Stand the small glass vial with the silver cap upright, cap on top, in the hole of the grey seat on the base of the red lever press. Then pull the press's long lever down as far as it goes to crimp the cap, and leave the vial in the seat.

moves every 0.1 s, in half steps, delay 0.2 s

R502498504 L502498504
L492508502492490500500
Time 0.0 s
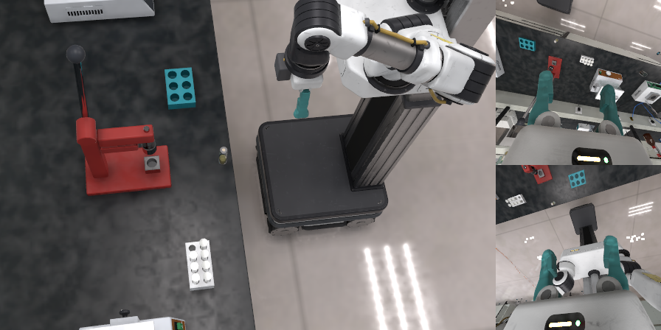C567 R509731472500600500486500599072e551718527 L536740386500600500514500401072e605727392

L478526502482474500500
L460550503466456502500
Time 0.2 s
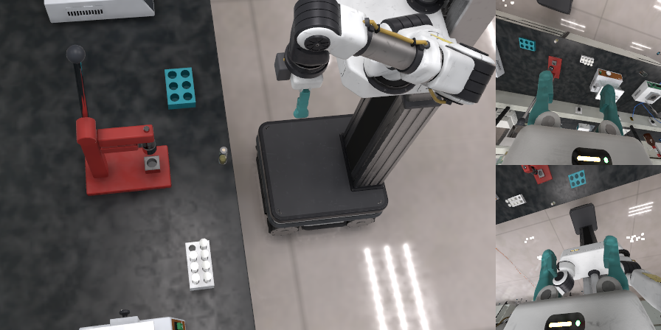C567 R509731472500600500486500599072e551718526 L535741386500600499516499401072e604727392

L444570505452442507500
L436582507444434519500e483462546
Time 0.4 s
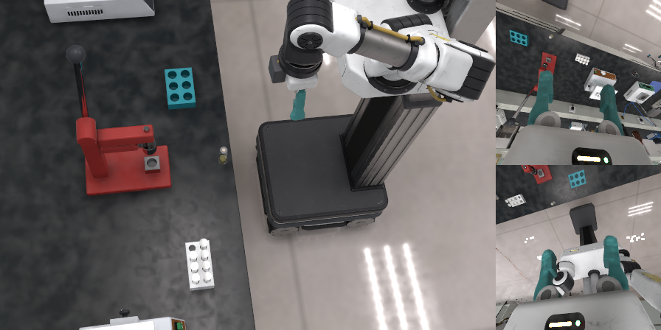C567 R509731472500600500486500599072e551718526 L532746385501599489530489405072e603725394

L434590507442434531500e479460554
L438594507445440545500e477462556
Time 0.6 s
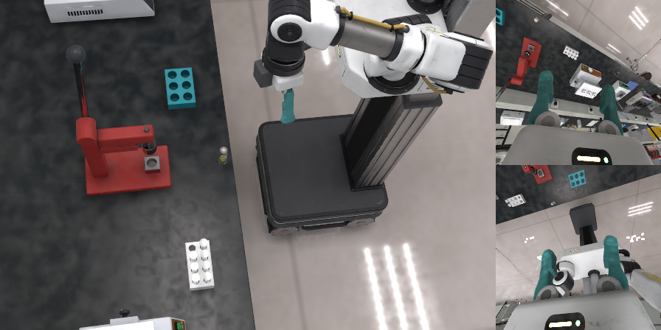C567 R509731472500600500486500599072e551718526 L525754386501596471550474417072e601722398

L440596511451446557500
L444594515461454566500
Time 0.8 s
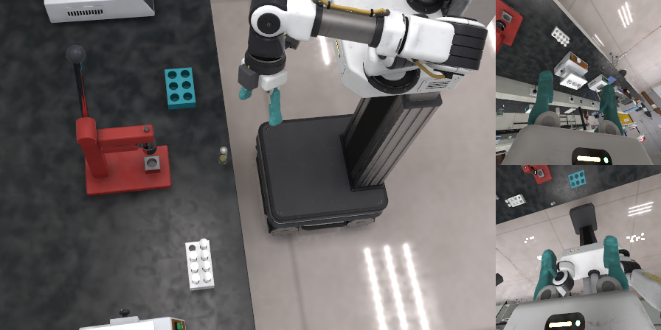C567 R508731473500600500486500599072e551718526 L519763386498588453569468436072e599718403

L448596519471458574500
L456596523483466578500
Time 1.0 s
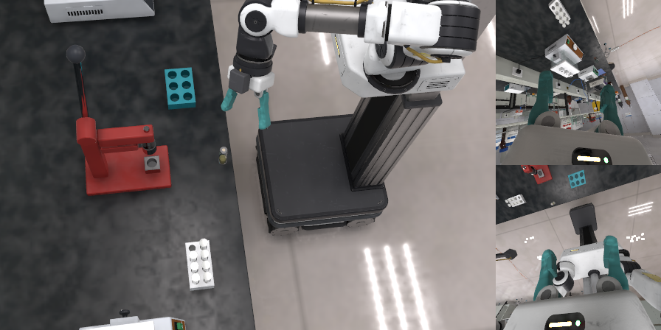C567 R509731473500600500486500599072e551718526 L513773387489579440585475453072e595715409

L462598526493470582500
L468600528505472582500
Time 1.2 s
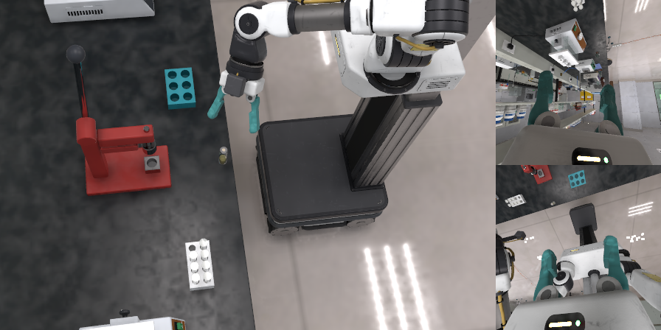C567 R509731473500600500486500599072e551718526 L508782388479570432594495466072e591714413

L474602530515474582500e441538453
R504500500 L480604532525476582500e441554435
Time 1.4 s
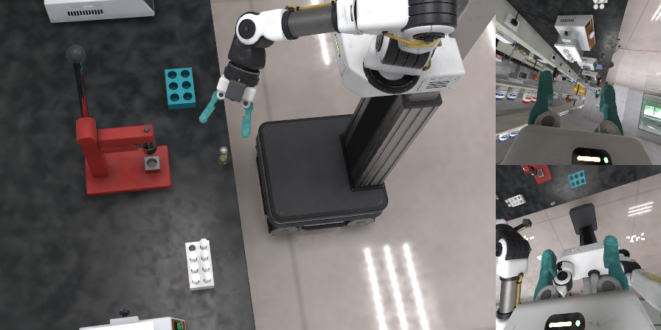C567 R509731473500600500486500599072e551718526 L505792390468563429595520475072e585715412

L486604532533476580500e441570427
L494602534539476579500e443584425
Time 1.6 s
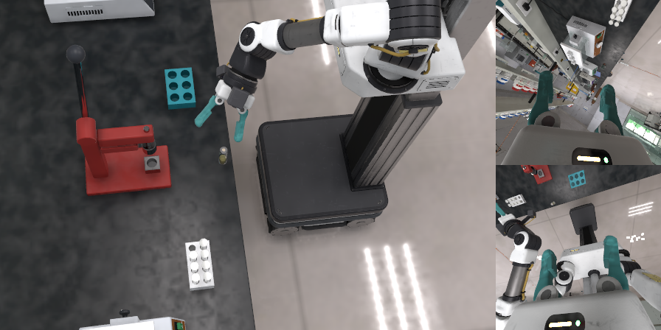C567 R509731473500600500486500599072e551718527 L503802393458558430588546485072e579720406

L502602538545476577500e447598423
L507602540551478575500e455612425
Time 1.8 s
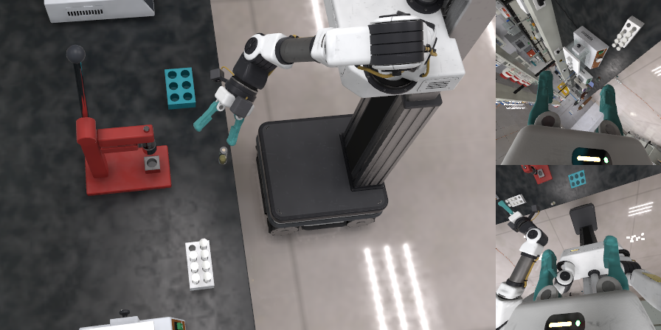C567 R509731472500600500486500599072e551718527 L501812396449554433573568499072e574728399

L513602542555478573500e465624430
L521602544559478569500
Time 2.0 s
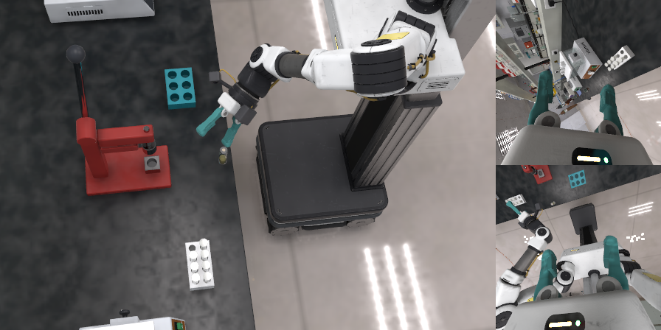C567 R509731472500600500486500599072e551718527 L502822399441551437554582517072e569738392

L527600544563478567500
L535602546567480565500
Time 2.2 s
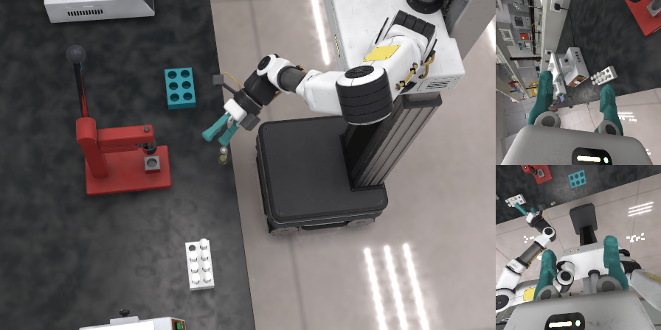C567 R509731472500600500486500599072e551718526 L503832403435548442532587536072e566750386

L539604549569482561500
L547604551571486557500
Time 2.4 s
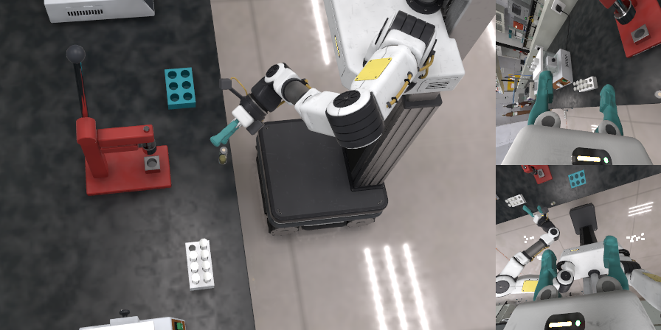C567 R509731472500600500486500599072e551718526 L506842407428546447510582557072e566764381

L553604553573490555500
L561602555575494553500
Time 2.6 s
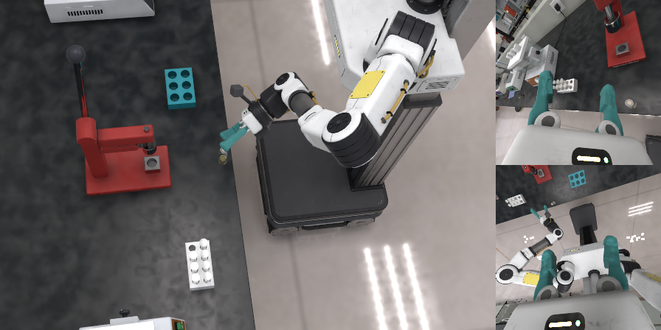C567 R509731472500600500486500599072e551718526 L510852412423543454493567574072e568777379

L565602557577502549500
L563590553571508541500
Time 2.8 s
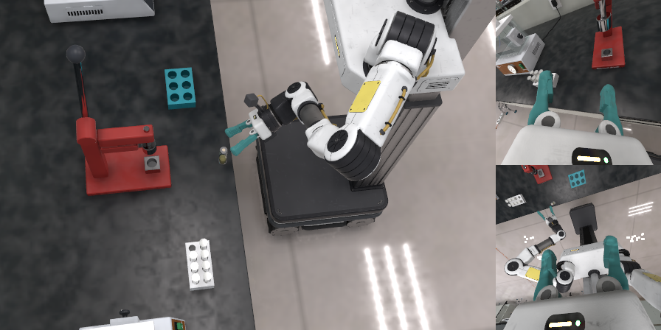C567 R509731472500600500486500599072e551718526 L515862417416539462481544588072e572790378

L555570545560510531500
L538544530538510516500
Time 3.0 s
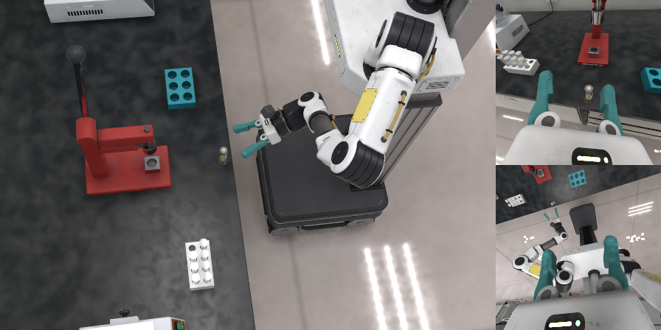C567 R509731472500600500486500599072e551719526 L521871422410534473478518596072e577799379

L518520514518506506500
hold
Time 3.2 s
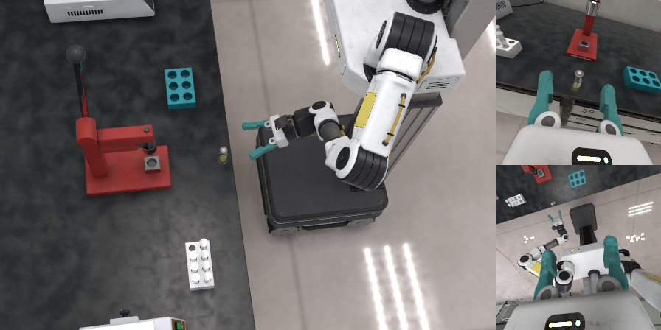C567 R509731472500600500486500599072e551719526 L525876425407531480480502598072e580803380

hold
hold
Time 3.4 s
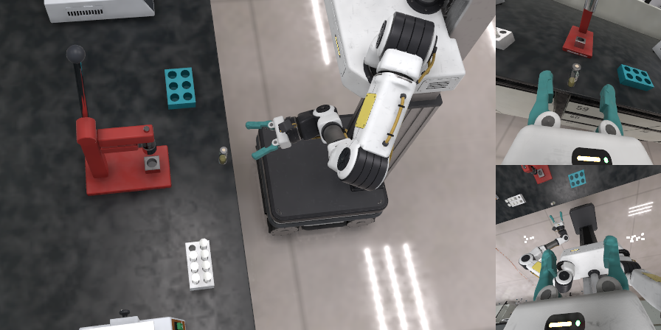C567 R509731472500600500486500599072e551719526 L525877425407532482481500598072e580803380

hold
hold
L502496502
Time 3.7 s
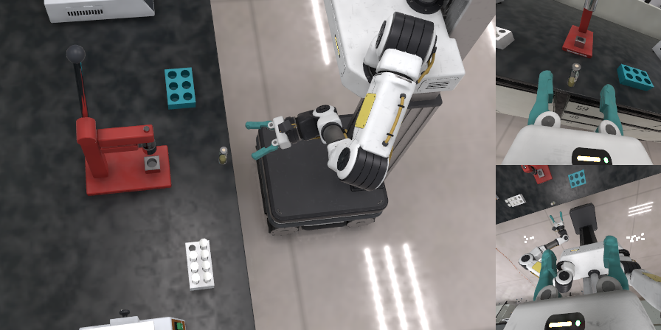C567 R509731472500600500486500599072e551719526 L525877425407532482481500598072e580803380

hold
hold
L502498502
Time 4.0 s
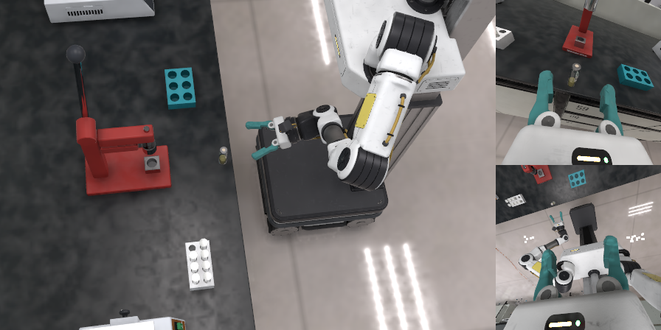C567 R509731472500600500486500599072e551719526 L526876425407532482481500598072e580803380

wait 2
L488512498500500502493
L470526496500500502482
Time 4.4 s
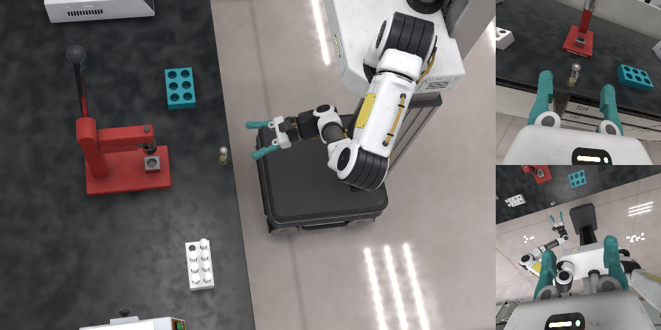C567 R509731472500600500486500599072e551719526 L526876425407532482481500598072e580803380

L450542493
L440550491500500498478
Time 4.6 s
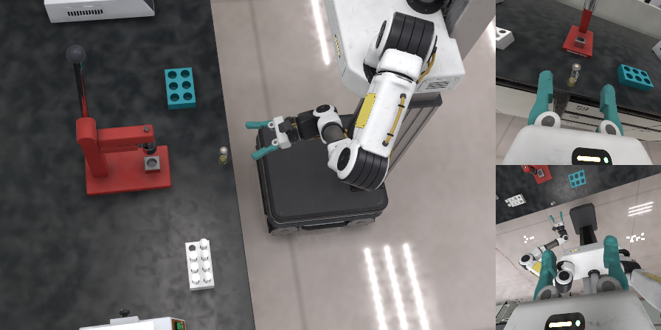C567 R509731472500600500486500599072e551719526 L524878425407531482481500598072e579805381

L436548489
L440538491
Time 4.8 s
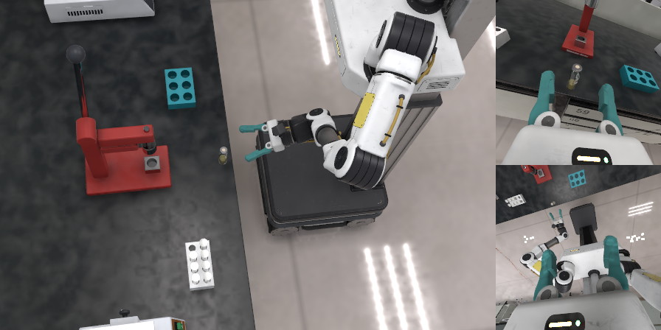C567 R509731472500600500486500599072e551719526 L518882424406531482481500598050e577808383

L454526493
L470516496
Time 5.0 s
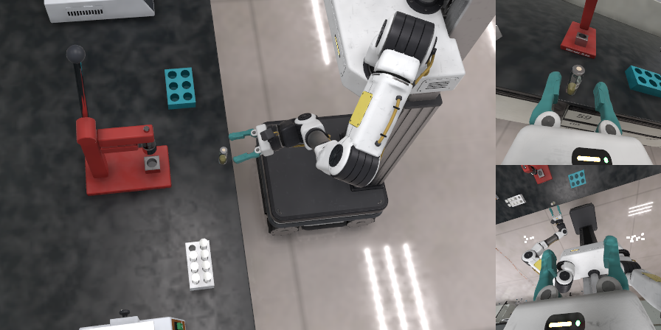C567 R509731472500600500486500599072e551719526 L512887423407531482481500598050e575810386

L486508498
hold
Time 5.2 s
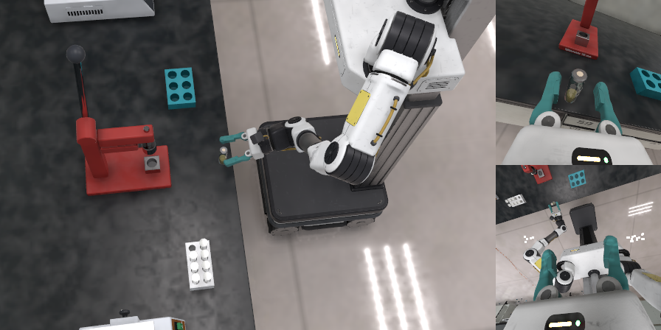C567 R509731472500600500486500599072e551719526 L507890422407531482481500598050e574811387

hold
L502498502500500500460
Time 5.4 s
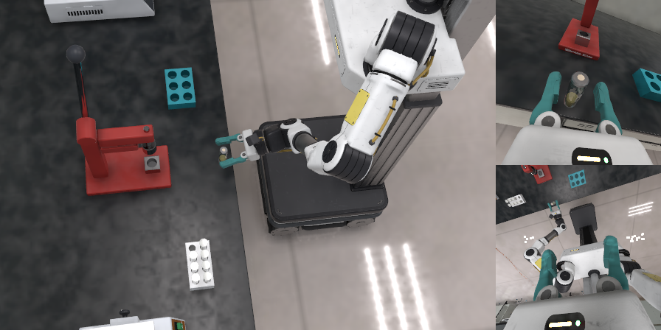C567 R509731472500600500486500599072e551718526 L506890422407531482481500598050e574811387

L502498502500500500460
L502498502500500500460
L502498502500500500460
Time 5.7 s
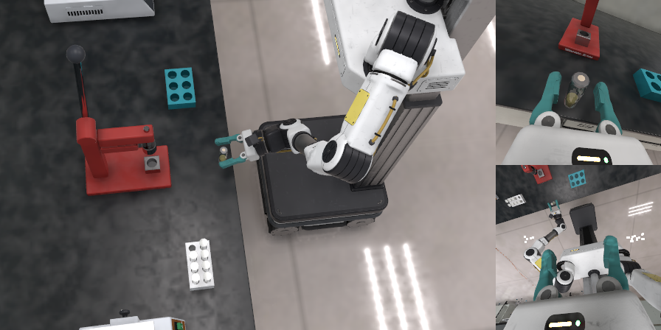C567 R509731472500600500486500599072e551719526 L506890422407532482481500598050e574811387

L502498502500500500474
hold
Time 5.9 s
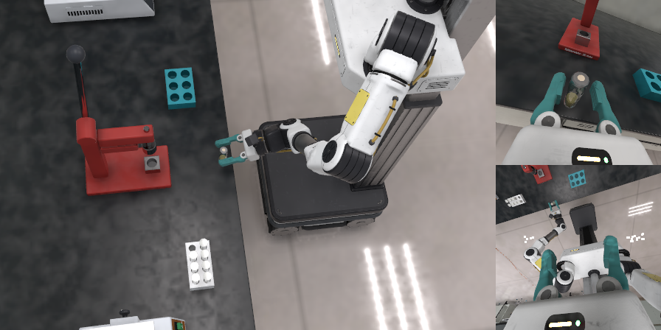C567 R509731472500600500486500599072e551719526 L506890422407532482481500598017e574811387

hold
hold
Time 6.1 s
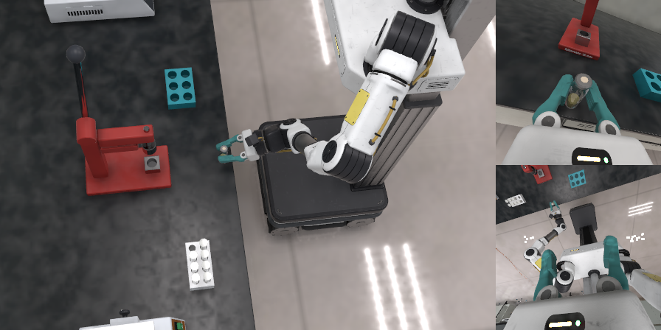C567 R509731472500600500486500599072e551719526 L506890422407532482481500598017e574811387

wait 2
L498480500
L492462500
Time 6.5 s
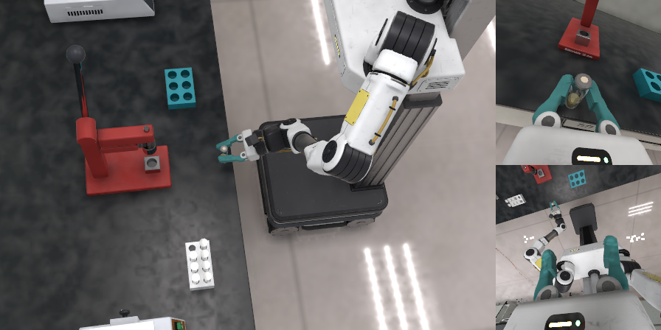C567 R509731472500600500486500599072e551719526 L506890422407532482481500598017e574811387

L476442498
L460436495
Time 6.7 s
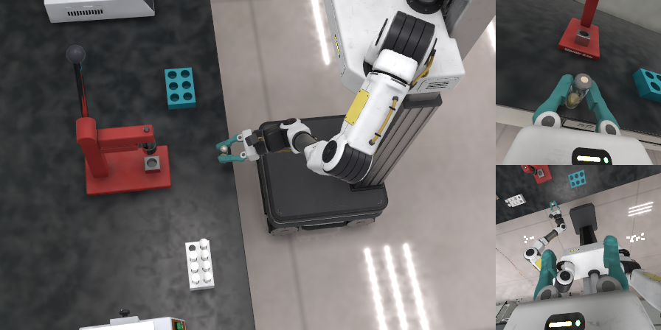C567 R509731472500600500486500599072e551719526 L506888422407532482481500598016e574809386

L436448493500502502500
L422470493
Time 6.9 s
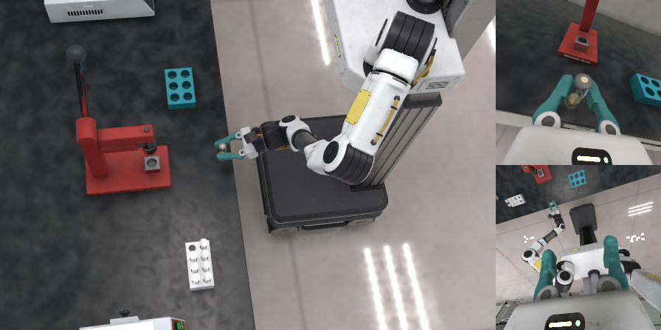C567 R509731472500600500486500599072e551719526 L503883421407532482481500598016e573805384

L426488493
L442494495500502500500
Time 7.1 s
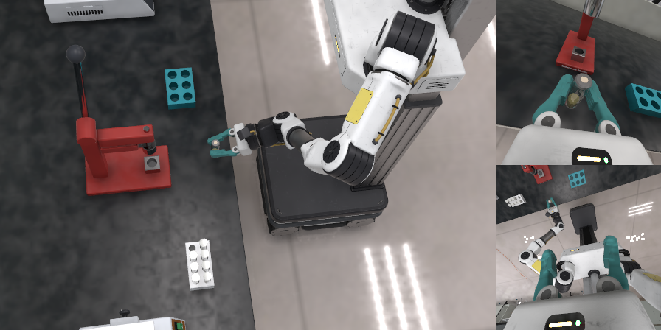C567 R509731472500600500486500599072e551719526 L497878421407531483482499598017e570803384

L470496498
hold
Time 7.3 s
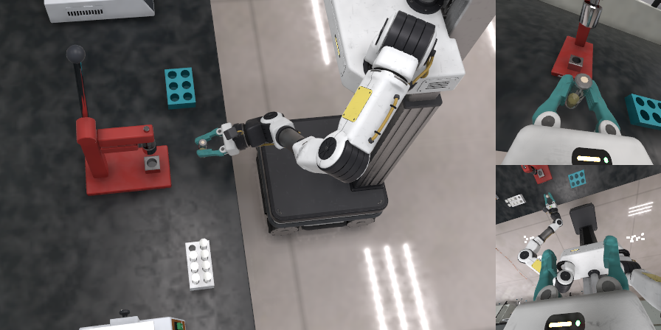C567 R509731472500600500486500599072e551719526 L489878420407531483482499598017e568803386

hold
hold
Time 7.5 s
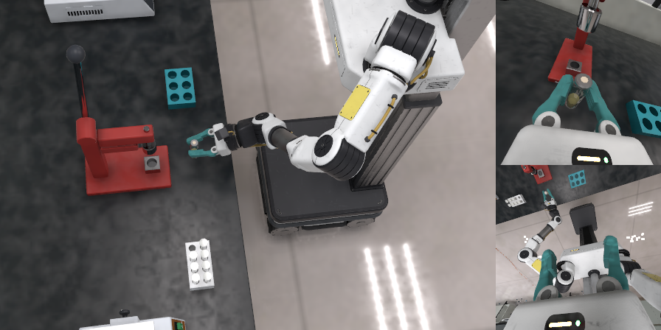C567 R508731472500600500486500599072e551718526 L486878419407531483482499598016e567803386

hold
L482498498
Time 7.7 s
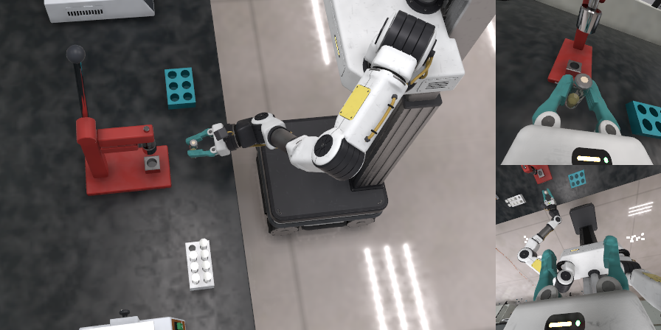C567 R509731472500600500486500599072e551718526 L487878419407531484482499598016e568803386

L462498494
L438498489
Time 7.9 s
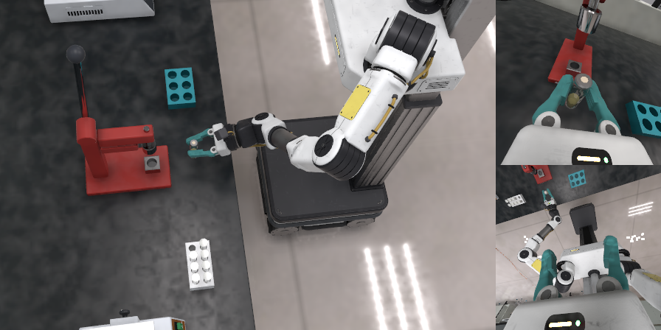C567 R509731472500600500486500599072e551718526 L487878419407531484482499598016e567803386

L424496487
L416496485
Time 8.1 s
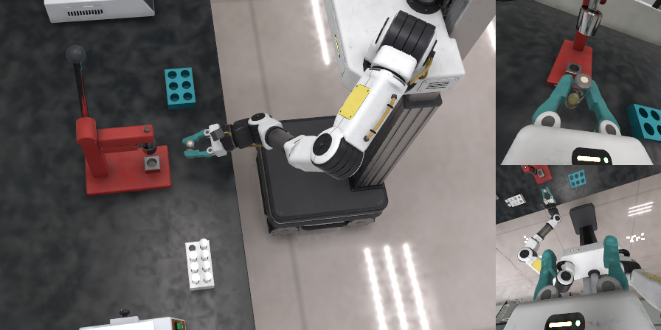C567 R509731472500600500486500599072e551719526 L482878418406531484483499598017e565803388

L418496485
L432496489
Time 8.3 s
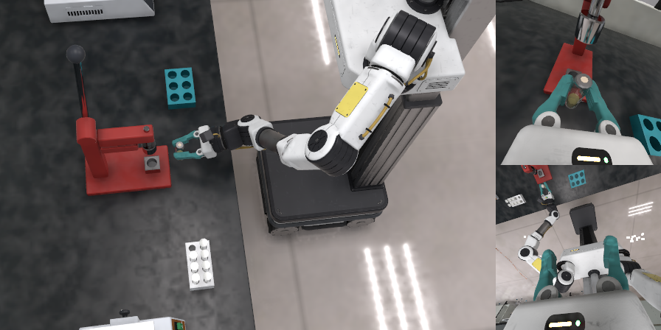C567 R509731472500600500486500599072e551718526 L474878417406531484482499598017e561804390

L448496491
L472496496
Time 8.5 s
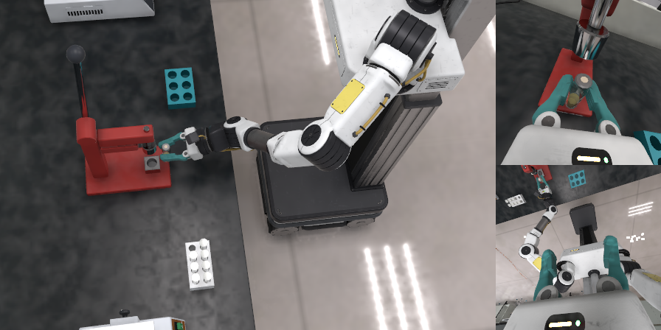C567 R509731472500600500486500599072e551718526 L466878415406531483482499598016e558805394

hold
hold
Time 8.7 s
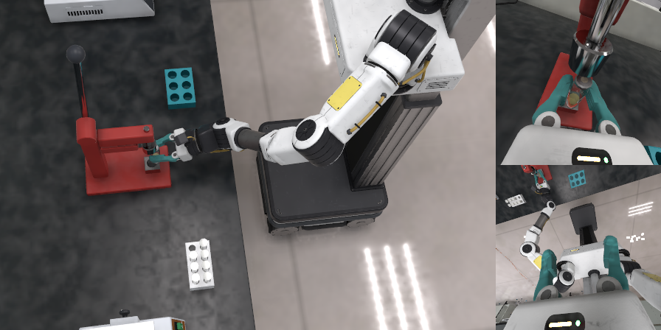C567 R509731472500600500486500599072e551718526 L461878415406531484482499598016e557805395

hold
hold
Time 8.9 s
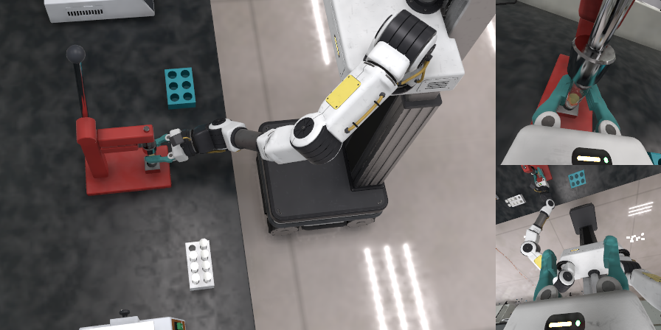C567 R509731472500600500486500599072e551718526 L460877414407531484482499598016e557805395

L500500502
L500502500
L502504500
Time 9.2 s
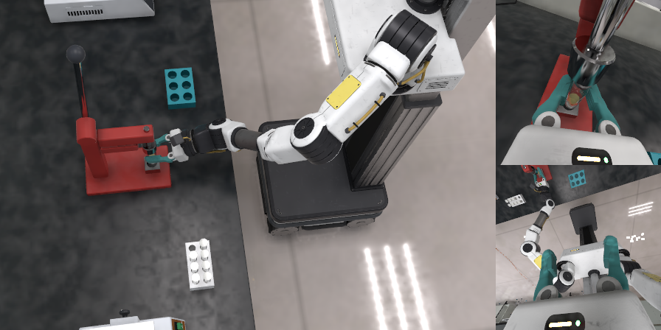C567 R509731472500600500486500599072e551718526 L460878414407531484482499598016e557805395

L502508500
L502516502
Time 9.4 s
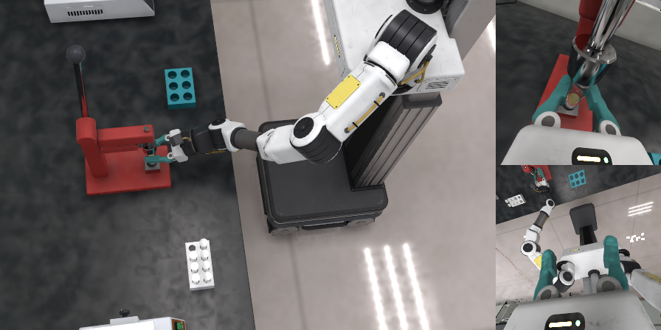C567 R509731472500600500486500599072e551718526 L460878414406531484483499598016e557805396

L502520502
L504522502
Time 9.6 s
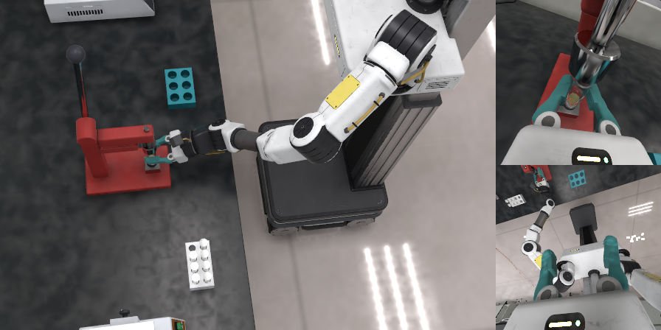C567 R509731472500600500486500599072e551718526 L460880414406531484483499598016e556806397

L504524502
L502520500
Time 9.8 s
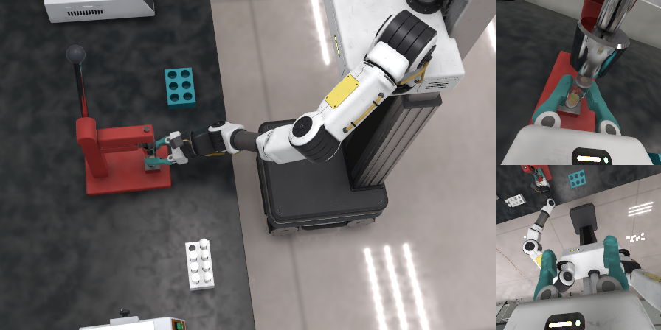C567 R509731472500600500486500599072e551718526 L460882414406531484483499598016e556808398

L502514500
L502508502
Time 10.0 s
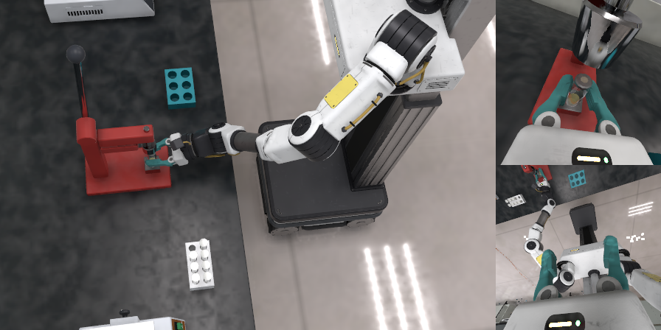C567 R509731472500600500486500599072e551718526 L460884414406531484483499598016e556810399

hold
hold
